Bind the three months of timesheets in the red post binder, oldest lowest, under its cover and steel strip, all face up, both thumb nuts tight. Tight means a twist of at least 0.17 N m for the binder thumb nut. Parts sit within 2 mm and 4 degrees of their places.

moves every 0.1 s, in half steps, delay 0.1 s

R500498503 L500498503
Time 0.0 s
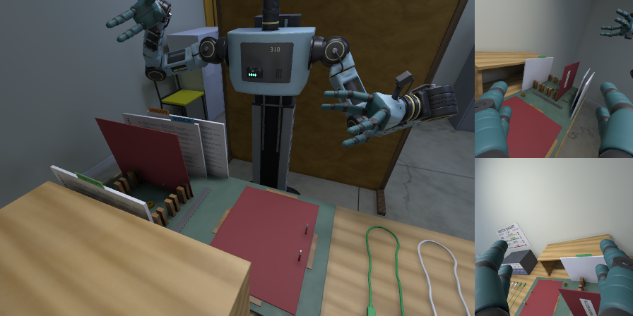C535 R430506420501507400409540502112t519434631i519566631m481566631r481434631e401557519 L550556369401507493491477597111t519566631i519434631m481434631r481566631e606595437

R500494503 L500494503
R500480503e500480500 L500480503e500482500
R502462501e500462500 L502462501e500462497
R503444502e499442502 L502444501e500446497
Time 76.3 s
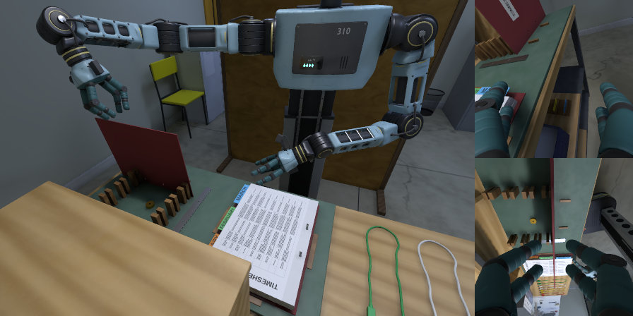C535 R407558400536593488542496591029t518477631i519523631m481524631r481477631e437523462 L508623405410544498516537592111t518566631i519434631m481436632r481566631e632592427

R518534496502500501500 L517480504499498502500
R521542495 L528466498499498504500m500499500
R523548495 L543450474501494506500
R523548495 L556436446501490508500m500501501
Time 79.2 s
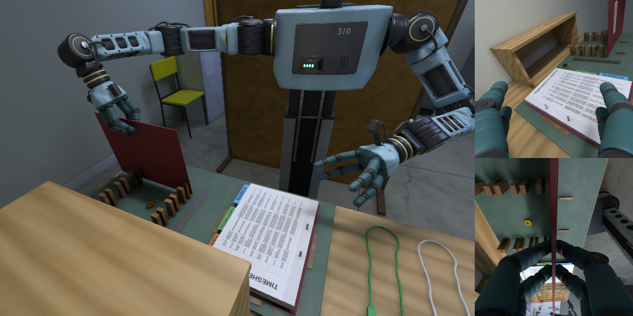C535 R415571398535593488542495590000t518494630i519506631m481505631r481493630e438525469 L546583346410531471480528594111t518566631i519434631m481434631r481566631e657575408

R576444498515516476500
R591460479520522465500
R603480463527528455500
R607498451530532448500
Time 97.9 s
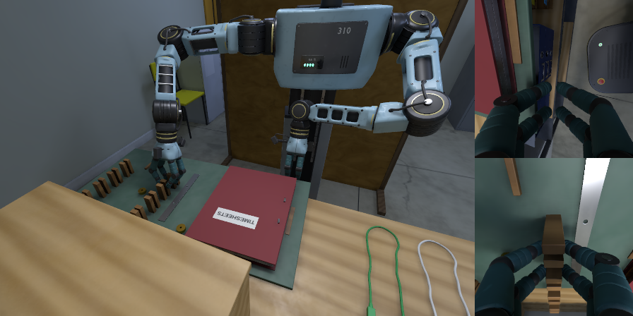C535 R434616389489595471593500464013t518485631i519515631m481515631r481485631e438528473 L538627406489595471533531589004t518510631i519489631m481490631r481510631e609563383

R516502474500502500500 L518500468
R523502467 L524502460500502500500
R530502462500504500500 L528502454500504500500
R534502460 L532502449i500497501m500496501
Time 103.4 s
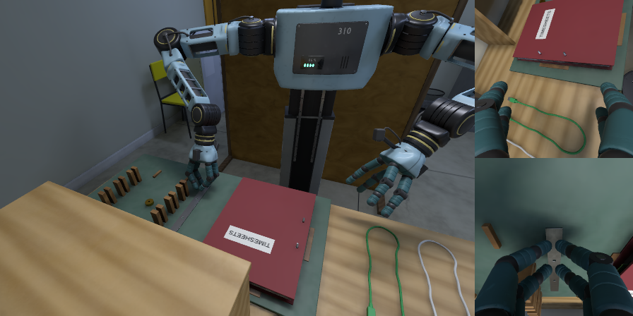C535 R461619388486593466593500462003t518490631i519509631m481509631r481490631e437530465 L565594346436574479512537592111t518566631i519434631m481433631r481566631e669539391

R513508534507500497500
R518508547511500495500t501500501
R521508557513500495500
R521508560513500495500i500502501
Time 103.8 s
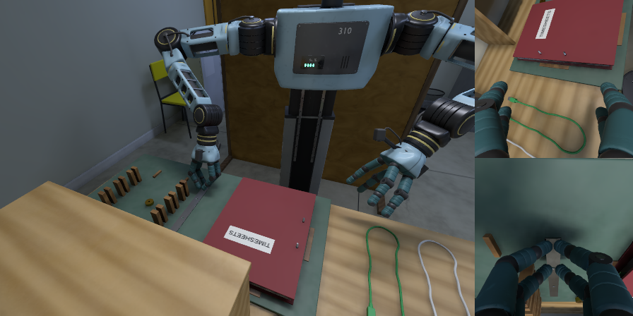C535 R463620391487594468593500462001t518491630i519508630m481509631r481490631e438530466 L565594346436573479512537592111t518566631i519434631m481433631r481566631e669539391

R524504559513500495500
R524504559513500495500
R522504558513500495500
R520504551511500495500t501498501i500502501
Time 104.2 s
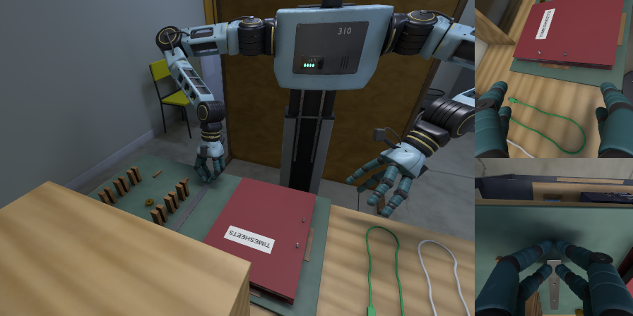C535 R467621400490596475593500462001t518491631i519509631m481509631r481490631e438529470 L565594346436574479512537592111t518566631i519434631m481433631r481566631e669539391

R515498538508502496500
R508490523507502497500
R499472502507500497500
R491456479511500495500t500494500i500505500m500505500r500495500
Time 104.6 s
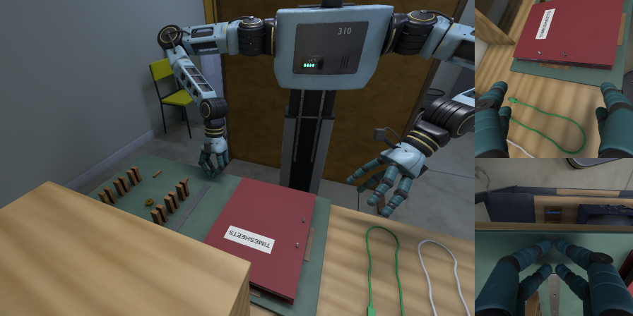C535 R469621407492598480592500462004t519490632i519510632m481509631r481490631e439528474 L565594346436574479512537592111t518566631i519434631m481433631r481566631e669539391

R479452450519500494500t499483499i500516499m500517500r500483499
R472458426527500490500t499478499i500522499m500523500r500478499
R469472419528500488500r500482500
R476484427523500489500
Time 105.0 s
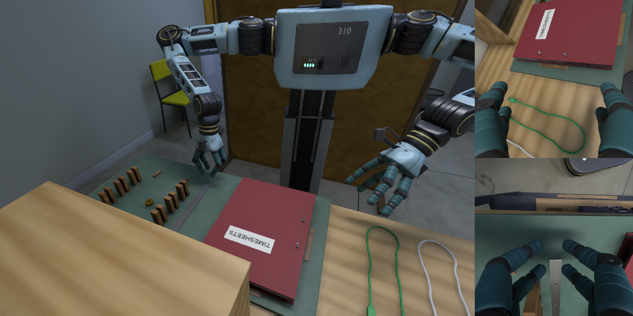C535 R466615401495599489592501462031t519475631i519522631m481522631r481478631e438528469 L565594346436574479512537592111t518566631i519434631m481433631r481566631e669539390

R485492452515500493500
R495496477r500498500
hold
hold
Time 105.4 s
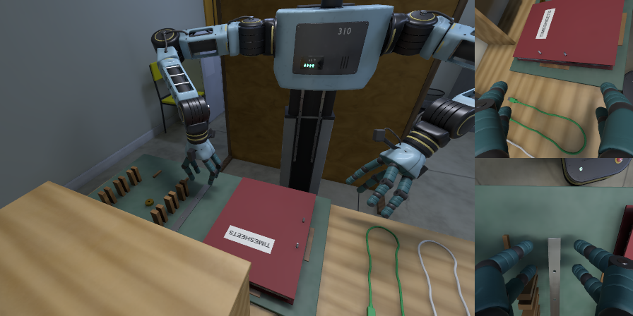C535 R463613392500600500592500462050t518467631i519533631m481533631r481468631e437529458 L565594346436574479512537592111t518566631i519434631m481433631r481566631e669539391

hold
hold
hold
R500502500493500503500t500506500i500494500m500495500r500505500
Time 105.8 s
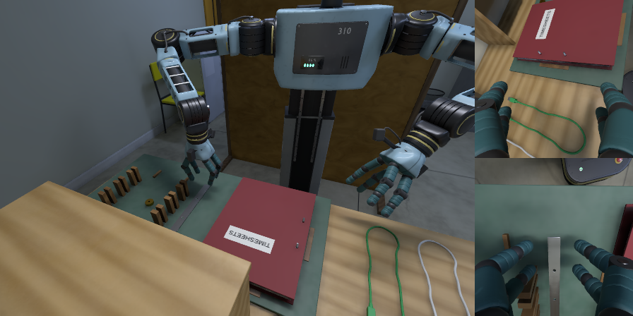C535 R463613392500600500592500462050t518467631i519533631m481533631r481467631e437529458 L565594346436574479512537592111t518566631i519434631m481433631r481566631e669539391

R500504500487500505500t500510500i500490500
R498508499477500508500t500505500i500495500m500495500r500505500
R497512498470500511500t500505500i500495500m500495500r500506500
R498514496465500514500t500503500i500497500m500495500r500506500
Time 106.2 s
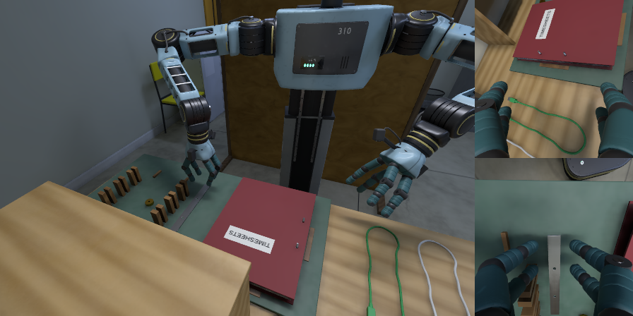C535 R462614391497600494592500462036t518474631i519527631m481529631r481471631e437529460 L565594346436574479512537592111t518566631i519434631m481433631r481566631e669539391

R499516494462500515500i500496499m500495499r500505499
R499518494463500513500t500512496i500482494m500482494r500518494
R497520493467500511500t500505499i500493499m500492498r500508498
R499524494477500508500t500498501i500502502m500502501r500498501
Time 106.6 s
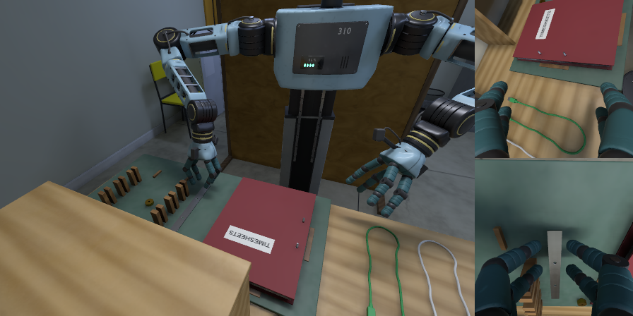C535 R462617390489596475592500461025t518479630i519521630m481521630r481479630e437529465 L565594346436574479512537592111t518566631i519434631m481433631r481566631e669539391

R499526494i500508503
R500524497m500506502r500493502
R501518498
hold
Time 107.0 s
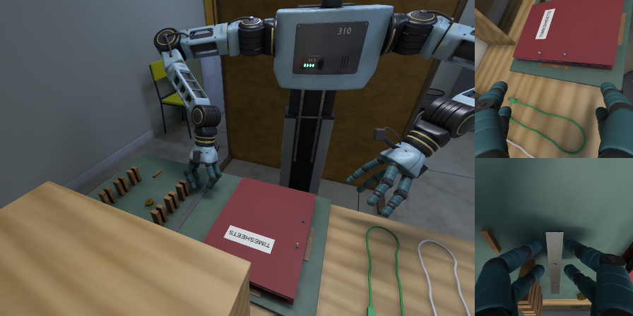C535 R461621388486593466592500461028t518478631i519521631m481522631r481479631e437530465 L565594346436574479512537592111t518566631i519434631m481433631r481566631e669539391

R502508501i500502500
hold
hold
Rt501505500i500497501m500495500r500505500
hold
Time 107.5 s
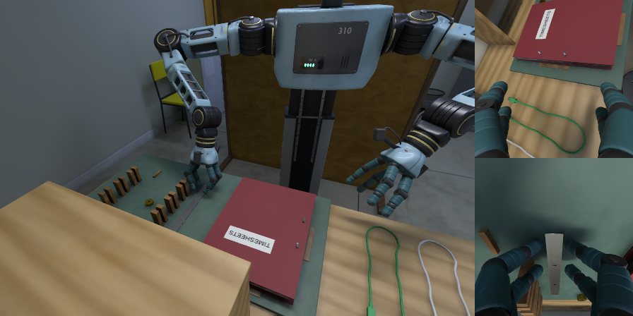C535 R461621388485593466592500461028t518477631i519521630m481523631r481477631e437530464 L565594346436573479512537592111t518566631i519434631m481433631r481566631e669539390

Rr500505500
R499506502t500505500i500495500m500495500r500505500
Rt500505500i500495500
R498506503t500505500
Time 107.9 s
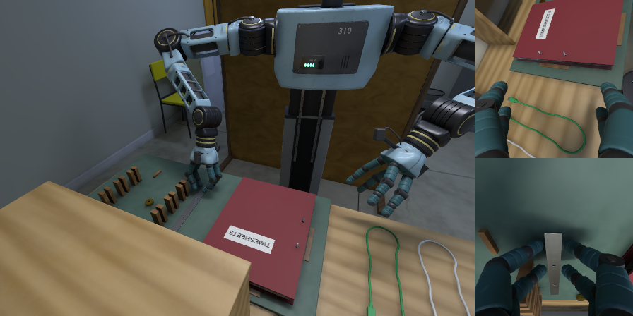C535 R461621388486593466592500462024t518480631i519520631m481517631r481483631e437530464 L566594346436573479512537592111t518566631i519434631m481433631r481566631e669539390

R501506508500500500500t500511496i500483494m500485494r500516494
R504506515503500500500t500521490i500467483m500470483r500531483
R510506527506500499500t500524487i500463477m500465477r500534477
R514502539508500496500t500516493i500475486m500478487r500522487
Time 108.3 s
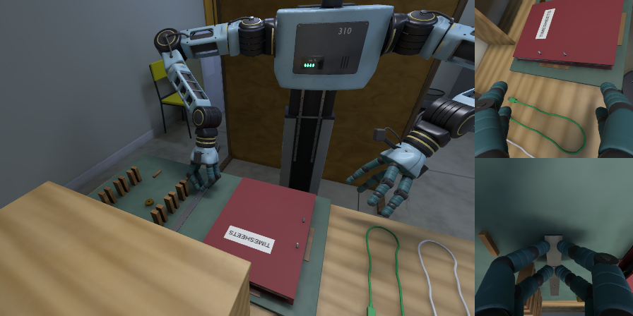C535 R462621389486593466592500462005t518489629i519510629m481506627r481495628e437530465 L565594346436574479512537592111t518566631i519434631m481433631r481566631e669539390

R518504550511500495500t501510496i500484493m500487494r500513494
R522504555513500495500t501504499i500493498m500496499r500504499
R522504558513500495500t501498501i500501501m500504502r500497502
R524504559513500495500i500502501m500504502r500496502
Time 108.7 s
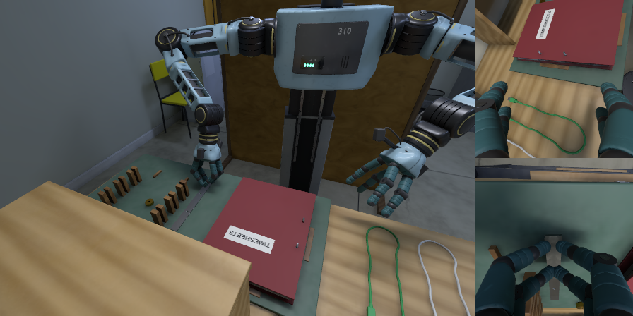C535 R464621395488595471592500462005t518489629i519510629m481506628r481494628e438529468 L565594346436573479512537592111t518566631i519434631m481433631r481566631e669539391

R522504558513500495500t500497501i500503501m500504501r500496501
R522504555513500495500m500503501r500496501
R516504546511500495500t500496501i500504501m500503501r500496501
R512500531t500494501i500507501m500507501r500492501
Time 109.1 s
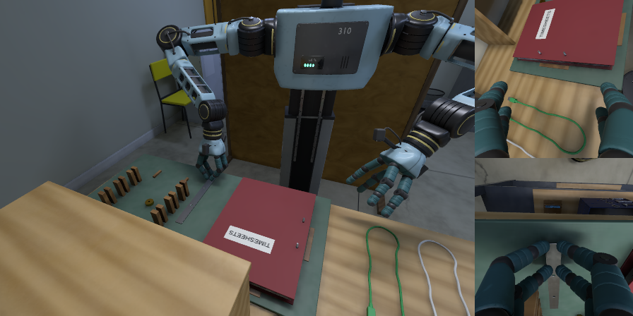C535 R468622404491597477592500462008t518487630i519511629m481510630r481490630e438528472 L565594346436573479512537592111t518566631i519434631m481433631r481566631e669539391

R506494519t500490501i500511501m500512501r500488501
R503488510503500500500t500490501i500512501m500513501r500487501
R500474497504500498500t500492501i500509501
R494458481507500497500t500496501r500495500
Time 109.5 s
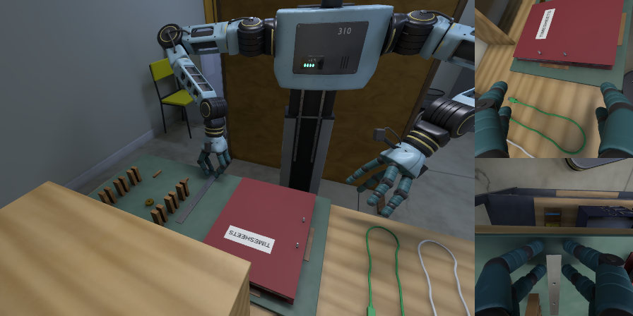C535 R469621408492598480592500462026t518478631i519521631m481520631r481480631e439528474 L565594346436574479512537592111t518566631i519434631m481433631r481566631e669539391

R483452458515500493500t500491500i500510500m500510500r500490500
R471458430523500492500
R466470417527500490500
R471482417525500489500i500503500
